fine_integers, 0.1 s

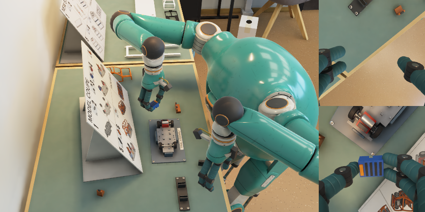R 365 -82 99, 0 0 -100, 91 41 0, 28, tips 0 -24 145, 12 22 147, -12 22 147. L 338 327 170, 0 0 -100, -89 -46 0, 69, tips 0 44 145, 12 -43 146, -12 -43 146. Base. Camera 730 863 1002, -28 -69 -67, -93 37 1
36515,-8162,9942,16993,26408,1,2836,0,-2381,14550,1152,2158,14668,-1151,2172,14654,33825,32745,17013,26855,-16267,-73,6928,0,4356,14536,1151,-4276,14640,-1152,-4288,14637,0,0,0

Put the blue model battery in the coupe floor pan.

36581,-1282,9942,11393,29281,139,1377,0,-1909,14376,1152,1824,14539,-1152,1755,14559,33789,32770,16991,26841,-16260,-53,6911,0,4395,14535,1151,-4266,14641,-1152,-4278,14637,-1,0,0
